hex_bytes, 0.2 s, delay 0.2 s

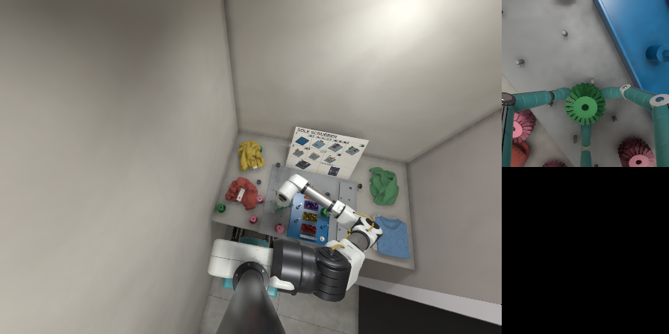R 169 1215 276, 0 100 0, 29 0 -96, 46, tips 0 -29 198, 25 16 199, -26 16 199. Base. Camera 2031, 0 92 40, 100 0 0

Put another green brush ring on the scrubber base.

81483061C800800800D18800800800800800800800800800800800800
